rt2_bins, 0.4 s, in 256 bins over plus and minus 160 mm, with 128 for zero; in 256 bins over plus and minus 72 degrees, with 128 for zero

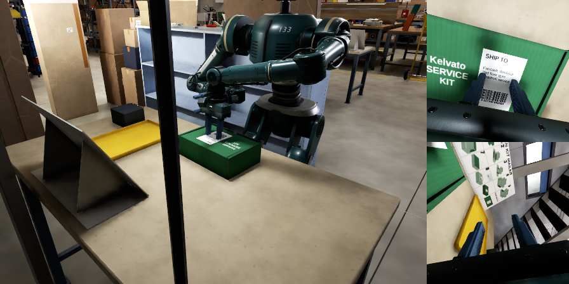R 360 -175 151, 96 -26 -2, 1 -3 100, 50. L 441 -10 96, 9 -2 -100, -6 -100 1, 44. Base. Camera 1152 645 527, -66 -61 -43, -68 74 -1

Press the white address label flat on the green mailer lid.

0 128 128 128 128 128 127 139 112 129 125 128 128 128 152 128 128 128
